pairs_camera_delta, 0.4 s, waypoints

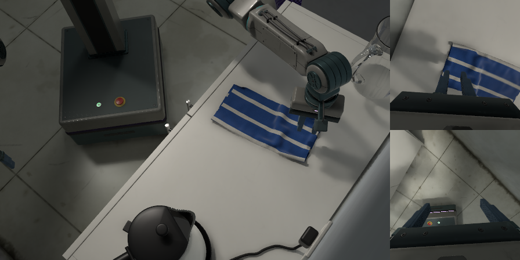R -595 108 1269, 9 41 91, -99 13 4, 110. L 273 -7 1055, 1 52 85, -97 -20 14, 24. Camera 1839, -9 -41 -91

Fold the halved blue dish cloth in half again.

R: position x=+0 y=+0 z=+0 | L: position x=-5 y=-18 z=-5 rotation rx=-8.3 ry=-14.7 rz=-26.7
